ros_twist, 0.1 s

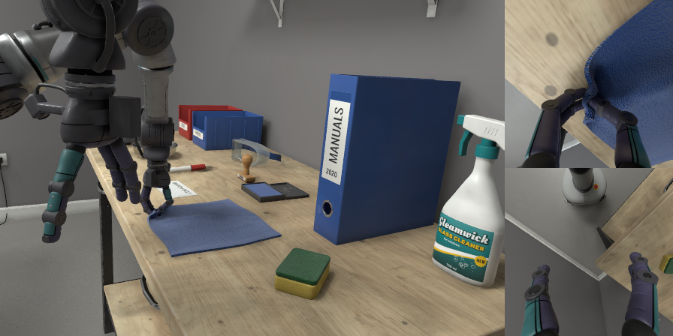R 325 21 202, 0 0 -100, 0 100 0, 83, tips 0 -50 96, 8 49 97, -8 49 97. L 127 458 12, 0 0 -100, 100 9 0, 1, tips 0 5 93, 8 -7 95, -8 -7 95. Camera 550 -258 337, -28 92 -26, 95 31 6

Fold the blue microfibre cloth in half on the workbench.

right_twist: {linear: {x: 0.000, y: 0.000, z: 0.000}, angular: {x: 0.00, y: 0.00, z: 0.00}}
right_gripper: {position: 0.083}
right_thumb: {thumb_x: 0.000, thumb_y: 0.000, thumb_z: 0.000}
right_index: {index_x: 0.000, index_y: 0.000, index_z: 0.000}
right_middle: {middle_x: 0.000, middle_y: 0.000, middle_z: 0.000}
left_twist: {linear: {x: 0.079, y: 0.000, z: 0.066}, angular: {x: 0.06, y: 0.24, z: -0.26}}
left_gripper: {position: 0.000}
left_thumb: {thumb_x: 0.000, thumb_y: 0.000, thumb_z: 0.000}
left_index: {index_x: 0.000, index_y: 0.000, index_z: 0.000}
left_middle: {middle_x: 0.000, middle_y: 0.000, middle_z: 0.000}
